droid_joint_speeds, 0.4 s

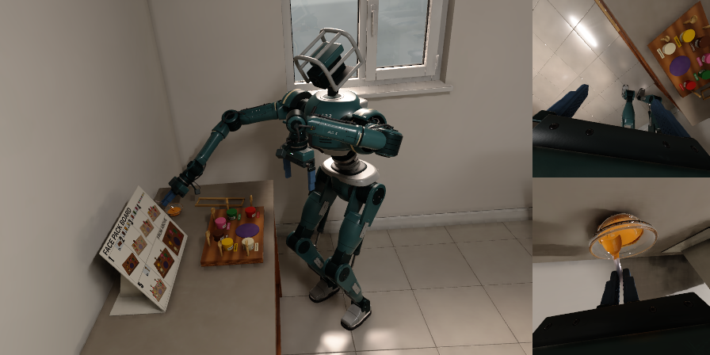R joints 83 40 -117 59 -145 21 -100, 723 -375 69, 81 -9 -58, 12 99 0, 8. L joints 116 52 -93 88 106 -108 39, 469 299 351, 0 0 -100, 0 -100 0, 110. Torso joints 375. Base. Camera 1215 1235 1017, -48 -74 -47, -81 59 -9

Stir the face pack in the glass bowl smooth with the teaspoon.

[0.01, -0.29, -0.15, -0.38, 0.40, -0.11, -0.21, 1.00, 0.00, 0.00, 0.00, 0.00, 0.00, 0.00, 0.00, 0.00, 0.000, 0.000, 0.000, 0.000]
